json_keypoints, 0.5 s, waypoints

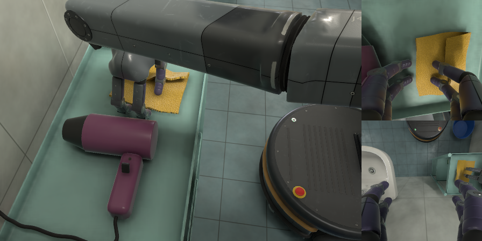R 679 -91 1123, 0 0 -100, 0 100 0, 151, tips 22 -87 176, 22 87 176, -22 87 176, -22 -87 176. L 690 262 823, 0 -3 -100, -19 -98 3, 46, tips 22 33 175, 22 -33 176, -22 -32 176, -22 32 176. Camera 538 698 1356, 9 -58 -81, -99 -15 -1
{"right": {"points": [678.9, -90.8, 1243.0, 679.0, -176.4, 1123.0, 678.9, -5.1, 1123.0], "thumb": [22.1, -87.4, 176.0], "index": [22.1, 87.2, 176.1], "middle": [-22.1, 87.2, 176.1], "ring": [-22.1, -87.2, 176.1]}, "left": {"points": [690.0, 266.1, 942.7, 683.8, 229.4, 823.9, 696.3, 294.4, 821.6], "thumb": [22.1, 32.5, 175.3], "index": [22.1, -32.9, 175.6], "middle": [-22.1, -32.2, 175.5], "ring": [-22.1, 31.6, 175.6]}}

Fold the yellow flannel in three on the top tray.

{"right": {"points": [679.7, -90.6, 1242.7, 679.7, -176.2, 1122.7, 679.6, -4.9, 1122.7]}, "left": {"points": [689.6, 260.1, 939.9, 686.7, 246.0, 820.4, 690.5, 265.6, 819.7], "thumb": [22.1, 6.2, 166.9], "index": [22.1, 4.4, 162.1], "middle": [-22.1, 5.0, 162.1], "ring": [-22.1, -5.5, 162.2]}}
